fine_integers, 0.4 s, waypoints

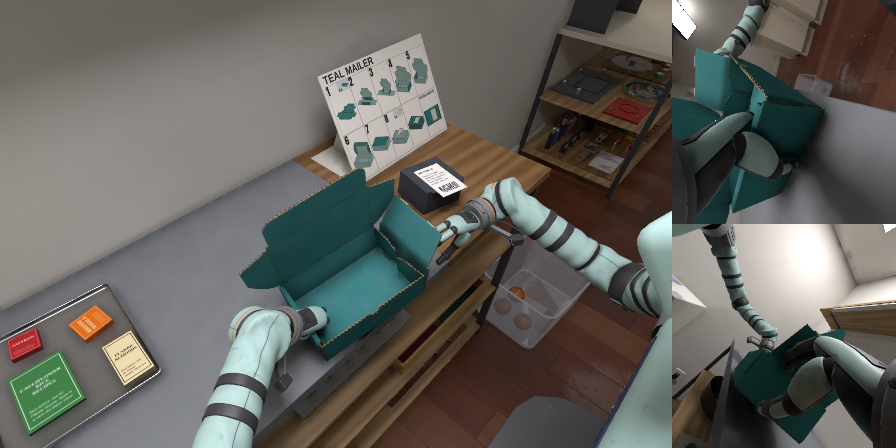R 444 -199 957, 16 71 -69, 15 67 72, 56, tips 13 4 104, 18 74 105, 4 71 105. L 539 47 866, 40 -17 -90, 21 97 -8, 4, tips 12 -29 104, 16 -46 103, 4 -46 103. Base. Camera 170 332 1575, 52 -51 -68, -70 -72 0
44381,-19858,95712,3106,27895,11936,5613,1293,407,10441,1777,7444,10527,355,7116,10498,53919,4721,86632,2594,26904,-1787,414,1238,-2923,10423,1584,-4567,10338,393,-4625,10304,0,0,0

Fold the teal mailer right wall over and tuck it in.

45421,-16850,94728,3095,27922,11906,5936,1306,386,10440,1788,7499,10517,355,7745,10465,53977,4651,85806,2438,26950,-1583,0,1472,-5082,9513,1700,-3623,9976,365,-4213,10151,-20,0,1
